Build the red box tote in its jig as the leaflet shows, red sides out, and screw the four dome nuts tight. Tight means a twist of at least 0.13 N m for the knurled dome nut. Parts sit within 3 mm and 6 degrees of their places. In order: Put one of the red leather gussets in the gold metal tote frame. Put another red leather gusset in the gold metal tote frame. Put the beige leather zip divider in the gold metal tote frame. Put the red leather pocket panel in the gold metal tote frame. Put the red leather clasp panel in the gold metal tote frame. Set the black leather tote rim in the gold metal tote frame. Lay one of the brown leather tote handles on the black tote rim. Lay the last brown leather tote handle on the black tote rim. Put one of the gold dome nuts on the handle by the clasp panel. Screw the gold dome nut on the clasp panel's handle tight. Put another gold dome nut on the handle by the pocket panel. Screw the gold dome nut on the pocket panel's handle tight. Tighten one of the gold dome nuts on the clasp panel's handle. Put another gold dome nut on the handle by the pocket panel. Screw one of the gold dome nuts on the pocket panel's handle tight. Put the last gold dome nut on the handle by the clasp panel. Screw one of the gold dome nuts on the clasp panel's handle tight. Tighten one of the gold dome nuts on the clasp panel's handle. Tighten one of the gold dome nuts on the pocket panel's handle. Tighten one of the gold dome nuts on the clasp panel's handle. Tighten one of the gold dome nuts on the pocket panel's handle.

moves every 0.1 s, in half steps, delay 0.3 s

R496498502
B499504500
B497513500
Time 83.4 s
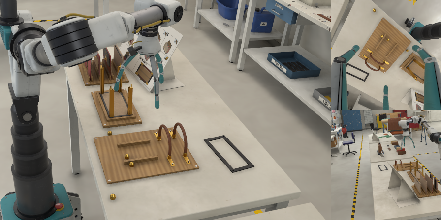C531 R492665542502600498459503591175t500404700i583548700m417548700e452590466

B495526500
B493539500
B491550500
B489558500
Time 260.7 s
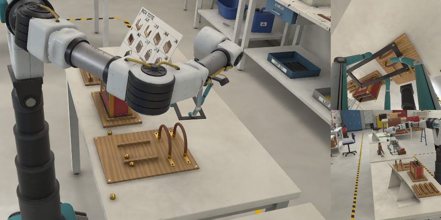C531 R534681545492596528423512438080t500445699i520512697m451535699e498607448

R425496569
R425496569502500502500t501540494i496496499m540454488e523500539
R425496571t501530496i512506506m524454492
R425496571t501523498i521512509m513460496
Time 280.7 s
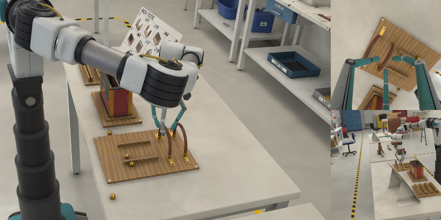C531 R516704545502600501404503471042t500473700i524514699m476514699e505610462

Rt500505500i496498500m503498500
Rt500505500i496498500m503498500
Rt500505500i496498500m503498500
Rt500505500i496498500m503498501
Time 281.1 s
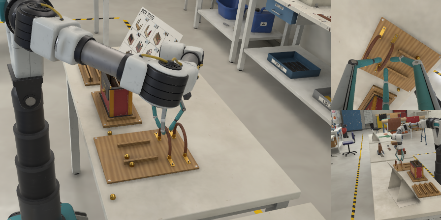C531 R516704545502600501404503471031t500480700i519511699m480512699e505610462

Rt500505500i496498500m503498501
Rt500505500i496498500m504498500
Rt500501500i501500500m505497500
Rt500502500i500499500m501499500
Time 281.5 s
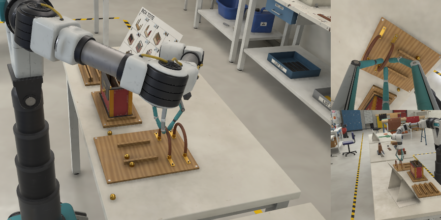C531 R516704545502600501404503471020t500486700i514509699m483509699e505610462

Rt500509496i490493496m509494496
Rt500518493i481488492m517489492
Rt500522490i475484488m524485488
Rt500522491i482484491m518485491
Rt500522491i487484493m513484493
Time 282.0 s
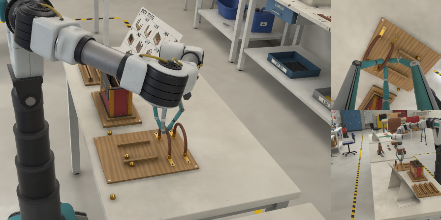C531 R516704545502600501404503471016t500488700i512508699m487508700e505610462

Rt500520492i488483493
Ri488482493m512483493
hold
Rt500521492i489482493m511483494
Ri490482493m510483494
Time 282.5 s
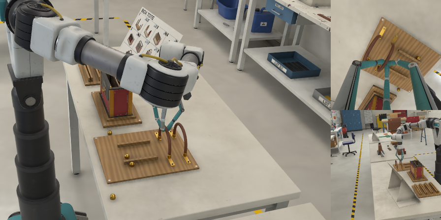C531 R516704545502600501404503471006t500489699i504507697m494507697e505610462

hold
hold
Rt500523491i491482493m508483494
hold
hold
Ri493482494m507482494
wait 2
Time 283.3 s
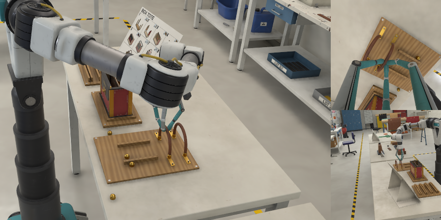C531 R516704545502600501404503471005t500487699i504505697m494505697e505610462

Ri494482494m506482494
hold
R498496502t500524490i495481494m505483495
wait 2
R496492502
R496488502
R496484502
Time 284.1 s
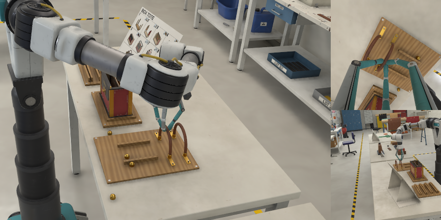C531 R516704545502600501404503471005t500487699i505504697m494504697e505610462

R496482502
R498482500
R498482500
R496478502
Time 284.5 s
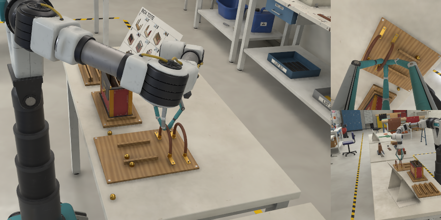C531 R516702546502600501404503471005t500486699i505504697m494504697e506610462

R494474502
R492468505t500526489
R492464503
R490464503
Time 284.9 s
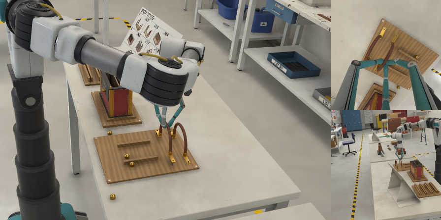C531 R516700546502600502404503471005t500486699i505504697m494504697e505609461

R492468503
R494476502
hold
hold
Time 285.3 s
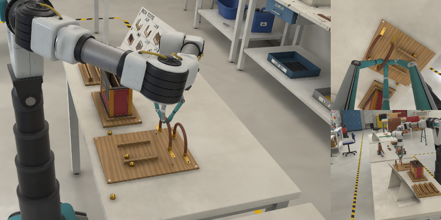C531 R515695546502600502404503471005t500487699i505504697m494504697e505607461

hold
R496498500
hold
Rt500527489i495483495
R496496500
R494492502
R492486503
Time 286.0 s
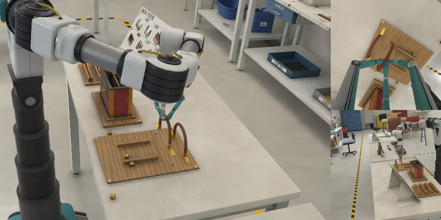C531 R514693546502600501404503471005t500487699i505504697m494504697e505606461

R488476505
R484466507
R481456509
R477446510
R473434514500498502500
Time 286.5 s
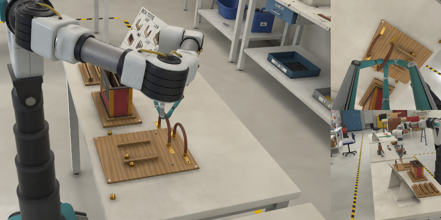C531 R514691546503600502404503471005t500487699i505504697m494504697e506606461

R467426514e504470504
R465422514
R463422515
R461422519
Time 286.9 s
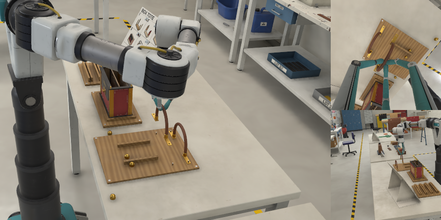C531 R510682548502600502405503470005t500487699i505504697m494504697e506604462

R458428525
R452438535
R449446544
R445458552
